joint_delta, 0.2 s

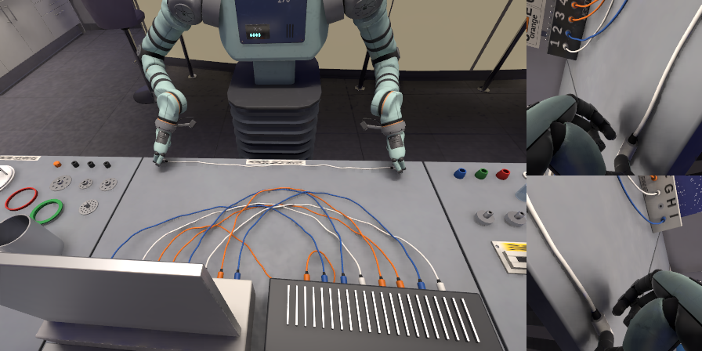R joints -23 50 -18 131 15 -81 60, 267 -383 12, -1 -43 -90, 100 -2 0, 11, tips 14 23 91, 15 56 91, 6 37 62. L joints -27 32 -3 129 18 -74 33, 274 400 13, 0 42 -91, -100 0 0, 11, tips 14 -23 90, 15 -56 91, 5 -37 63. Torso joints 355. Base. Camera 857 60 634, -65 -10 -75, -8 99 -6

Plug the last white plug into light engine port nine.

R499495491485482518500499t500500500i499500500m500500500 L500496493484483520498499t500500500i500500500m500500500 B500500500
